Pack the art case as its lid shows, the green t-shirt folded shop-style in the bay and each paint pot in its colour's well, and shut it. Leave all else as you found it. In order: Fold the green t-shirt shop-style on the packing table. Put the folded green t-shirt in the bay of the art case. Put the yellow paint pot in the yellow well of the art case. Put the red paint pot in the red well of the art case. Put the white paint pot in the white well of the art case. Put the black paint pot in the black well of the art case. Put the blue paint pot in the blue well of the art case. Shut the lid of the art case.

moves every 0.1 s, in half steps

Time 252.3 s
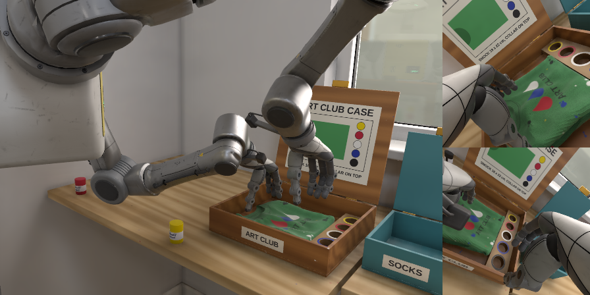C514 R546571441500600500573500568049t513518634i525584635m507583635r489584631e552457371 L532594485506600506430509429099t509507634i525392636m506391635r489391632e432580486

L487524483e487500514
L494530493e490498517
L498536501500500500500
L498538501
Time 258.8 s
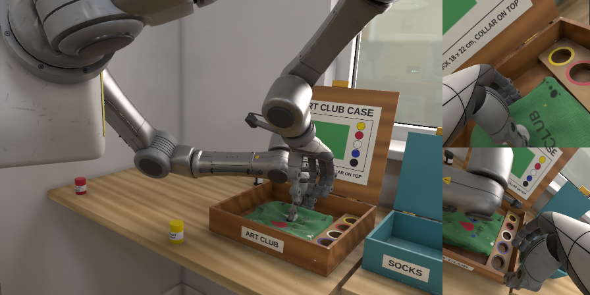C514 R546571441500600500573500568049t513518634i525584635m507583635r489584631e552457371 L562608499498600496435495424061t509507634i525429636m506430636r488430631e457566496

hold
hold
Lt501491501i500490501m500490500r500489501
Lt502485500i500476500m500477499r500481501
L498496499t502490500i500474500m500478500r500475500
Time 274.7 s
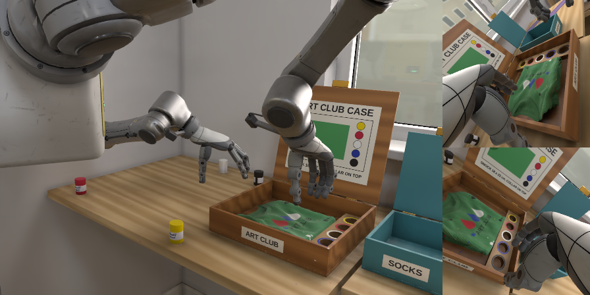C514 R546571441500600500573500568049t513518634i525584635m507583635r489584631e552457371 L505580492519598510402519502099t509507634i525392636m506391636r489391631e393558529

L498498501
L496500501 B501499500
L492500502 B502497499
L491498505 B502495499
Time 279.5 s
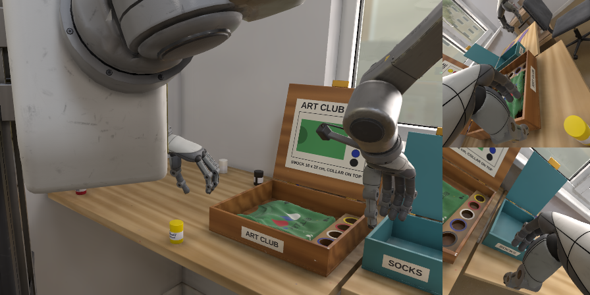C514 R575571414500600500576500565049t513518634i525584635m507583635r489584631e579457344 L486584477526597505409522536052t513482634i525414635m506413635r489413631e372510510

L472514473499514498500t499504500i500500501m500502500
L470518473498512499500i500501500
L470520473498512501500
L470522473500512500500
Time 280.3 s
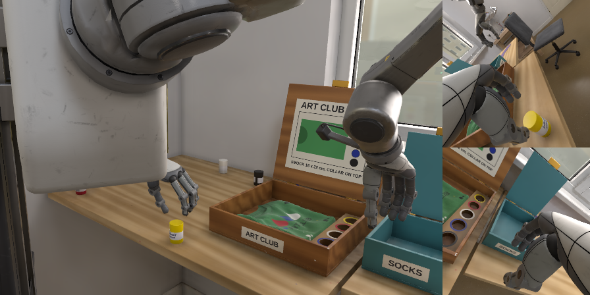C514 R575571414500600500576500565049t513518634i525584635m507583635r489584631e579457344 L473594466528596500417524551054t513484634i525415636m506414635r489413631e366509504

hold
hold
hold
hold
L497498497
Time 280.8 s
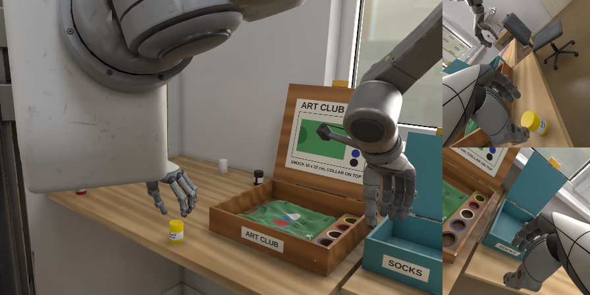C514 R575571414500600500576500565049t513518634i525584635m507583635r489584631e579457344 L473594466527596499417524551054t513484634i525415636m506414635r489413631e366509505

L498504499
L501512502
L504518505
L504520505
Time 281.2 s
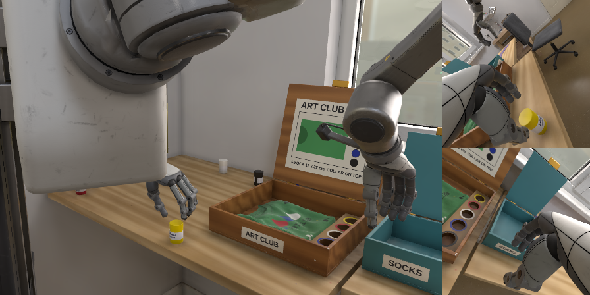C514 R575571414500600500576500565049t513518634i525584635m507583635r489584631e579457344 L473597467527596499417524551054t513484634i525415636m506414635r489413631e367511505

L501520504
L500520500
L499520498
L499520498
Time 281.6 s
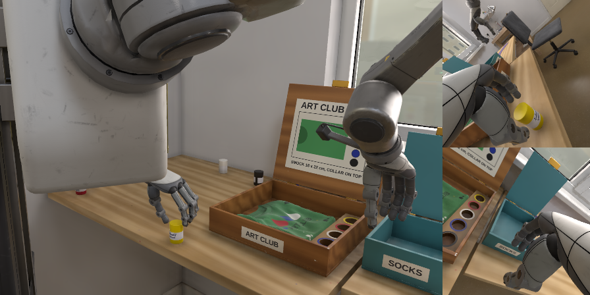C514 R575571414500600500576500565049t513518634i525584635m507583635r489584631e579457344 L473601468527596499417524551054t513484634i525415636m506414635r489413631e367514504

L499516498
hold
hold
hold
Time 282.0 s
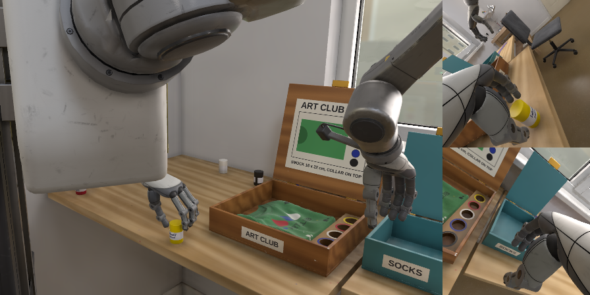C514 R575571414500600500576500565049t513518634i525584635m507583635r489584631e579457344 L473604468527596499417524551054t513484634i525415636m506414635r489413631e368516504

L496502495t500497500i500504500m500503500r500504500
L498506494t501493500i500507500m500507500r500507500
L498504494t502490500i500510500m500510500r500510500
Lt502489500i500510500m500511500r500511500
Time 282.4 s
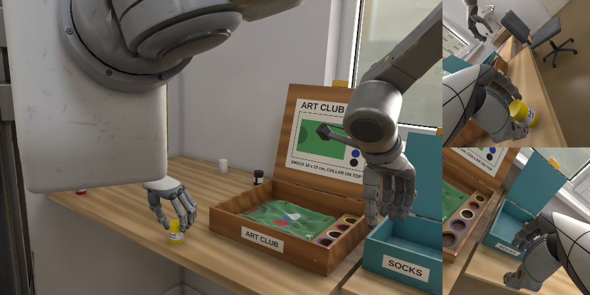C514 R575571414500600500576500565049t513518634i525584635m507583635r489584631e579457344 L473605467527596499417524551038t514477634i525423636m506422635r489422632e368517503

Li500505500m500505500r500505500
Lt500498500i500504500m500504500r500504500
Lm500501500r500504500
Lt500494499i500505499m500502499r500505500
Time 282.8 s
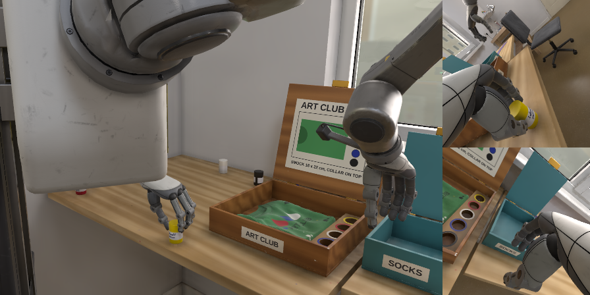C514 R575571414500600500576500565049t513518634i525584635m507583635r489584631e579457344 L473605467527596499417524551031t515474634i525427636m506426636r489429632e368517503

Lt501488497i499507498m500503499
Lt501487497i499507498
Lt501486497i499508498m500505499r500502500
Lt501487497i499509498r500502500
Lt501487497r500502500
Lt501487497
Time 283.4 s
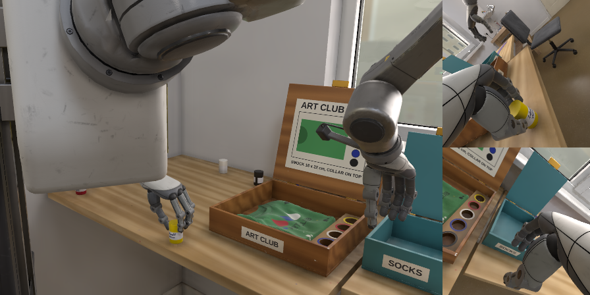C514 R575571414500600500576500565049t513518634i525584635m507583635r489584631e579457344 L473605467527596499417524551028t515472634i525428635m506427635r489433631e368517503

Lt501487497
Lt501487497
L499500498t501487497
Lt501487497
Lt501487497
Lt500487497
Lt500487497
Lt500487497
L499484498t500487497
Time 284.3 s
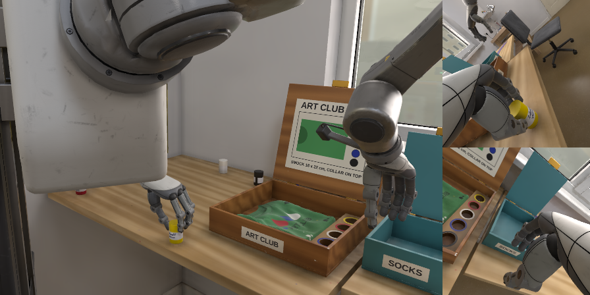C514 R575571414500600500576500565049t513518634i525584635m507583635r489584631e579457344 L473604467527596499417524551028t515472634i525428635m506427635r489433631e368517503

L498458499t500487497
L499440498t500487497
L505438496t500487497
L518440499t500487497
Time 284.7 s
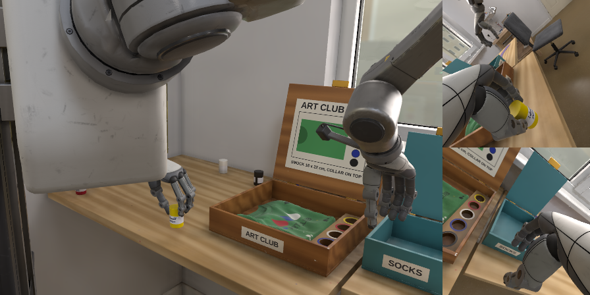C514 R575571414500600500576500565049t513518634i525584635m507583635r489584631e579457344 L474592467527596499417524551028t515472634i525428635m506427635r489433631e367509506

L537442504t500487497
L548452509t500487497i499508498
L553466510t500488497
L553480510502502499500t500488497
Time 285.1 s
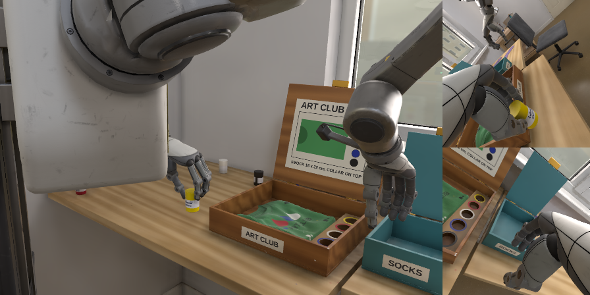C514 R575571414500600500576500565049t513518634i525584635m507583635r489584631e579457344 L485584470527596499417524551028t515472634i525428635m506427635r489433631e376504514

L552490508501504498500t500488497
L552494506499506498500t500487497
L554496508t500487497
L557498509500504500500t500487497
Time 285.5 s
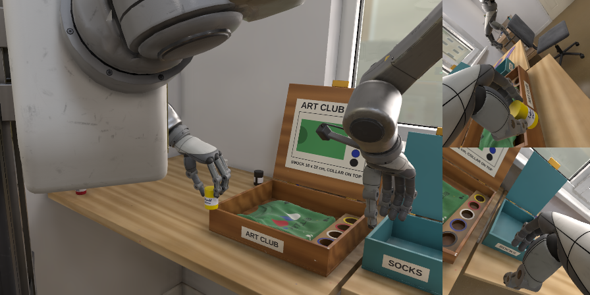C514 R575571414500600500576499565049t513518634i525584635m507583635r489584631e579457344 L497583472527596498419524554028t515472634i525428635m506427635r489433631e388507522

L558496507502506499500t500487497
L559496504502506499500t500487497
L561494504500504500500t500488497
L563494503499504498500t500488497
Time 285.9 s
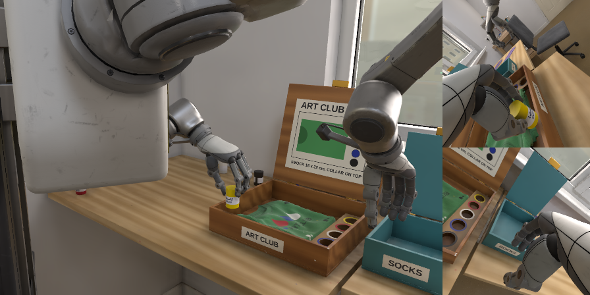C514 R575571414500600500576500565049t513518634i525584635m507583635r489584631e579457344 L510583473527596498421523557028t515472634i525428635m506427635r489433631e402509528

L562496506499504498500t500488497
L562496506500506500500t500487497
L562496506500506500500t500487497
L563496503500504500500t500487497
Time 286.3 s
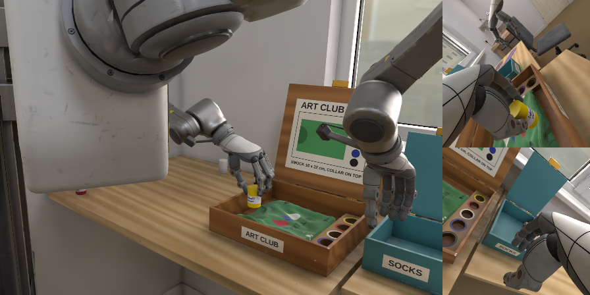C514 R575571414500600500576500565049t513518634i525584635m507583635r489584631e579457344 L524583475527596496424524560028t515472634i525428635m506427635r489433631e417511532

L563498503500504500500t500487497
L563496503499504498500t500487497
L563494503499504498500t500488497
L565494503502506499500t500488497
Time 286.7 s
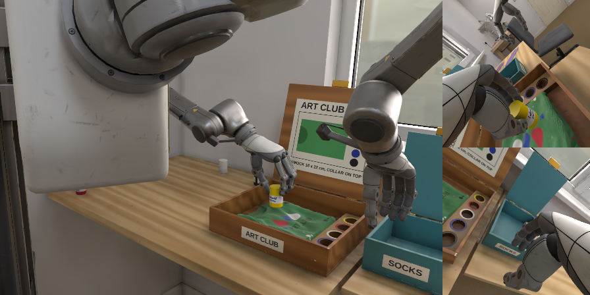C514 R575571414500600500576500565049t513518634i525584635m507583635r489584631e579457344 L538583476527596495426524563028t515472634i525428635m506427635r489433631e430512534

L566494506502506499500t500488497
L566494506500504500500t500487497
L562494508500504500500t500487497
L562494506500504500500t500487497
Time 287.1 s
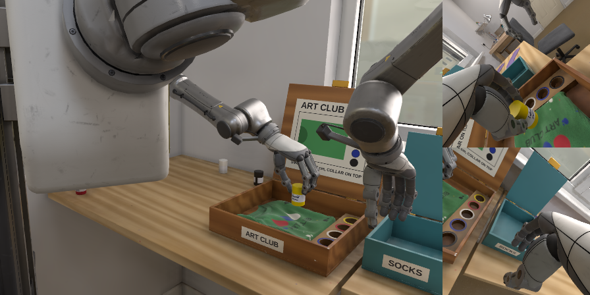C514 R575571414500600500576500565049t513518634i525584635m507583635r489584631e579457344 L553582478527596494429524566028t515472634i525428635m506427635r489433631e446509535

L564494507502504499500t499487497
L564496507502504499500t499488497
L562498508499504498500t499488497i500507498e581460492
L558500509500504500500t499488497e584452487
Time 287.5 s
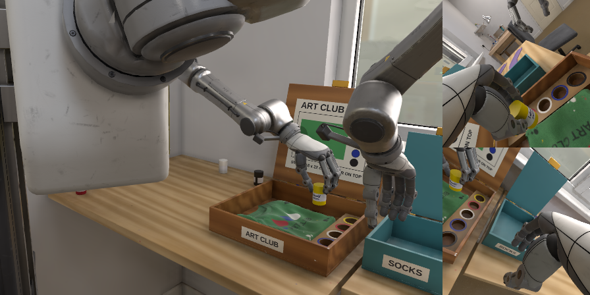C514 R575571414500600500576500565049t513518634i525584635m507583635r489584631e578457344 L567583480527596493431524568028t515472634i525428635m506427635r489433631e462503534

L558498509502506499500t499487497e586444482
L556500507t499487497
Re501502502 L550506507t499487497e609416459
L549506511t499487497e621406443
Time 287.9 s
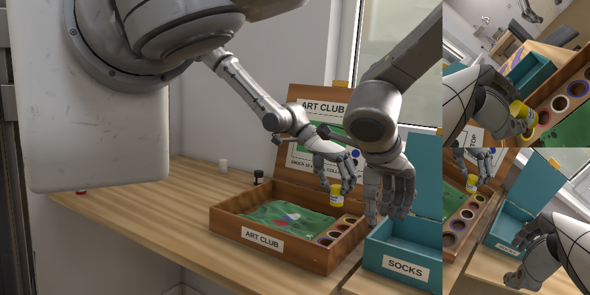C514 R575571414500600500576500565049t513518634i525584635m507583635r489584631e578456344 L579584483527596492433525570028t515472634i526429635m506427635r489433631e481489529

L554514516t499487497e606444441
L552528515t499487497
L540540508t499487497
L523548502t499487497
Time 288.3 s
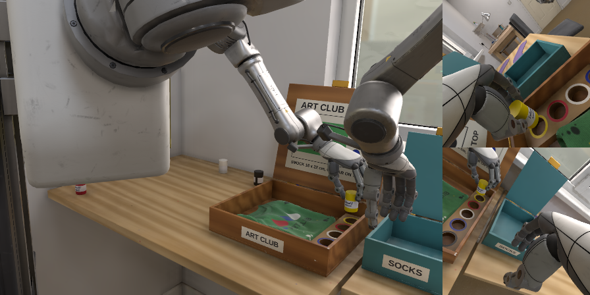C514 R575571414500600500576500565049t513518634i525584635m507583635r489584631e579456345 L590591486527596493433524570028t515472634i526429635m506427635r489433631e499483518

L508532500t499487497
Lt500488497
L495500497t500488497
Lt500488497
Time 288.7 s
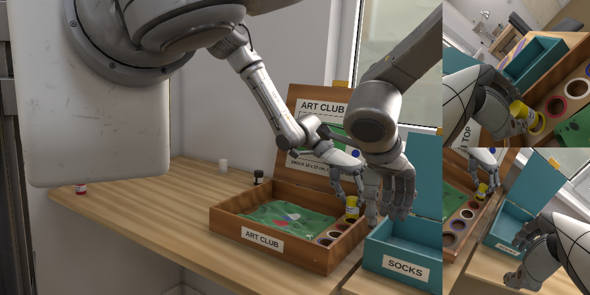C514 R575571414500600500576499565049t513518634i525584635m507583635r489584631e579456344 L590594486527596493433524570028t515472634i526429635m506427635r489433631e501487517

Lt500487497
Lt500487497
L499502496t500487497
L499508496t500487497
L501512496t500487497
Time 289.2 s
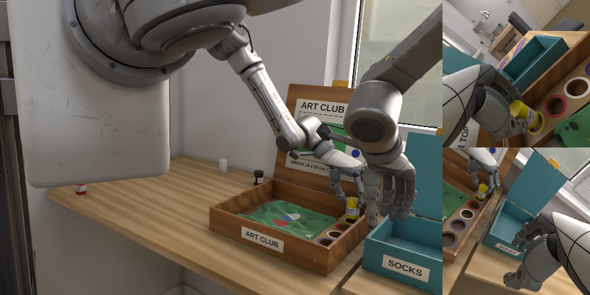C514 R575571414500600500576500565049t513518634i525584635m507583635r489584631e579456344 L591595486527596493433524570028t515472634i526428635m506427635r489433631e501488517

L501514496t500488497
L501512496t500488497
Lt500488497
Lt500487497
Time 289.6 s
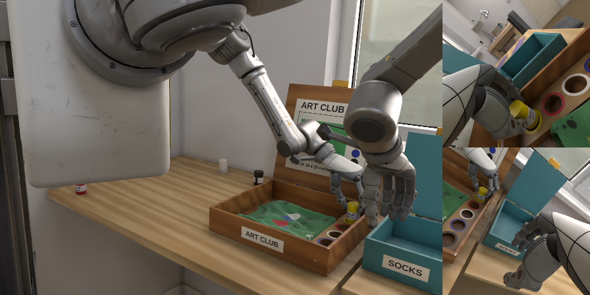C514 R575571414500600500576500565049t513518634i525584635m507583635r489584631e579456344 L591598486527596493433524570028t515472634i526428635m506427635r489433631e502490516

Lt500487497
Lt500487497
L497498497t500487497
Lt500487497
L498498499t500488497
L496498499t500488497
L496502499t500488497
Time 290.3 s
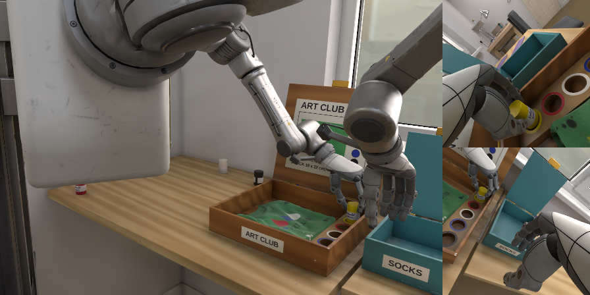C514 R575571414500600500576500565049t513518634i525584635m507583635r489584631e579456344 L591598486527596493433524570028t515472634i526428635m506427635r489433631e502490516

L496506499t500487497
L497506497t500487497
L497506497t500487497
L498508499t500487497
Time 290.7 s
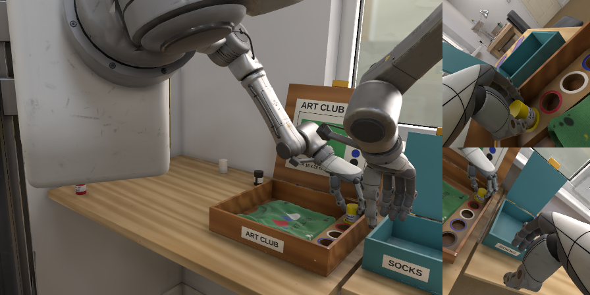C514 R575571414500600500576500565049t513518634i525584635m507583635r489584631e579456344 L591600486527596493433524570028t515472634i526428635m506427635r489433631e502492516

L498510499t500487497
L497510497t500487497i498507499m501504499
L497512497t500487497
L497514497t500487497i498508498
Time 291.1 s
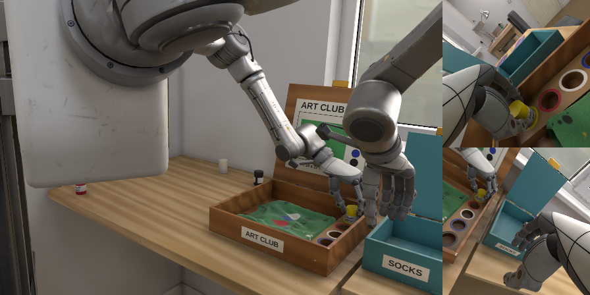C514 R575571414500600500576499565049t513518634i525584635m507583635r489584631e579456345 L591601486528596493433525570028t515472634i525428636m507428635r489433631e502493516

Lt500488497i499507498
Lt500490497i499506498m500502499
Lt500491498i500504499m500501500
Lt500491498
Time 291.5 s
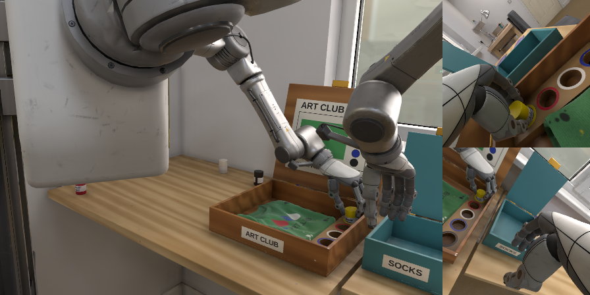C514 R575571414500600500576500565049t513518634i525584635m507583635r489584631e579456345 L591602486528596492433525570028t515473634i524429635m507429635r489433631e502494516

Lt500487497i500505499
L499504496t500488498
L497502497t500496500i500502500
L496500499t500501500i499500500m500500499
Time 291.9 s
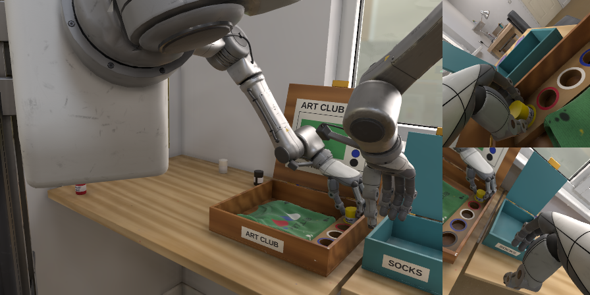C514 R575571414500600500576500565049t513518634i525584635m507583635r489584631e579456344 L591602486528596492433525570028t515473634i525429636m507428635r489433631e502494516

Li500499500m500500499r500499500
L497498497t500501500m500499500r500498500
L497496497t500501500i500499500
Lt500503500i500497500m500496501r500497500
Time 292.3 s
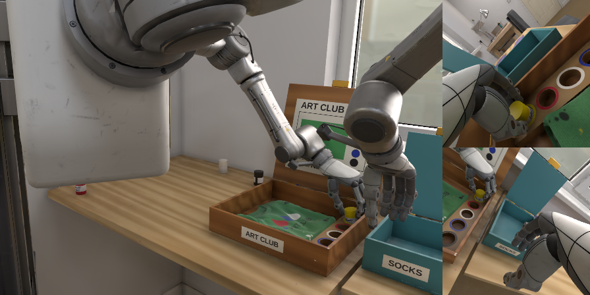C514 R575571414500600500576500565049t513518634i525584635m507583635r489584631e579456344 L590602487527596493433524570031t514475634i525427636m507428635r489432631e502494516

L496490499m500495500r500497500
L495482497m500494500
L495474497t500500499
L495468497t500499500m500499500
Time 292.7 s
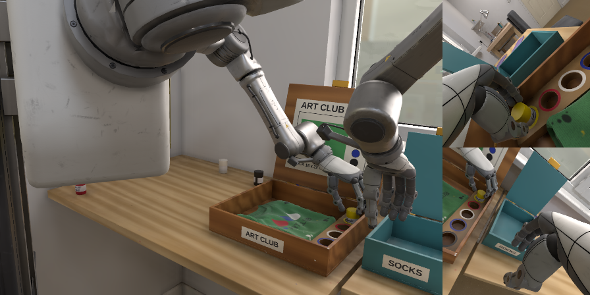C514 R575571414500600500576500565049t513518634i525584635m507583635r489584631e579456344 L590599487527596493433524570038t514478634i525425636m507422635r489429632e501491517

L495456497i500499500r500499500e508464498
L497448497i500498499r500495500
L497448497i500498500r500493500
L498452494
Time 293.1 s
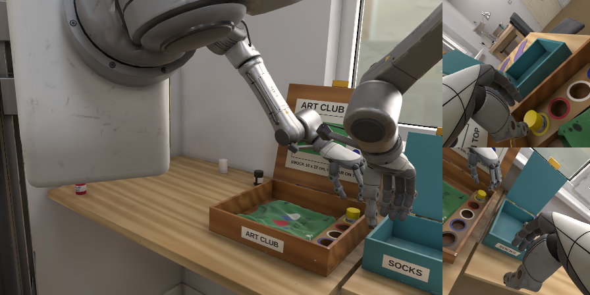C514 R575571414500600500576500565049t513518634i525584635m507583635r489584631e579456344 L590589487527596493433524570038t514477634i525423635m507423635r489424632e499483518

L499468496
hold
hold
hold
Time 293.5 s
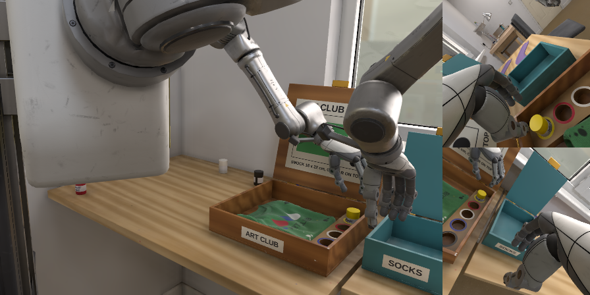C514 R575571414500600500576500565049t513518634i525584635m507583635r489584631e579456344 L590585487527596493433524570038t514477634i525422636m507423635r489422632e499480518

hold
Le500510500
Le493520506
L485494500498496501500t500502500i500497500m500497501r500497500
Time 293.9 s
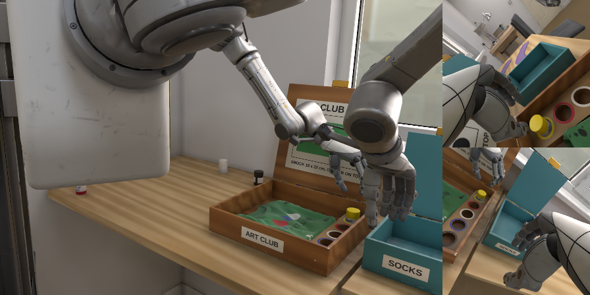C514 R575571414500600500576500565049t513518634i525584635m507583635r489584631e579456344 L590585487527596493432524570038t514477634i525422636m507422635r489421632e497481520

L461486509497486503500t499506500i500494500m500493501r500494500e437526542
L442480514495480504500t499507500i500492500m500492500r500493500
L431474519492478502500
L425472523492476502500
